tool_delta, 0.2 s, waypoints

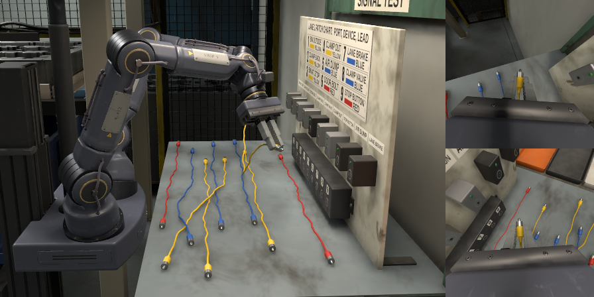R 130 338 1210, 36 76 -54, -83 0 -56, 14. L 110 352 1824, 22 77 60, 94 0 -35, 14. Base. Camera 532, 0 28 96, 100 0 0

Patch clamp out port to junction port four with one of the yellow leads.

R493494483513500485487 L464517468490500512486 B500500500
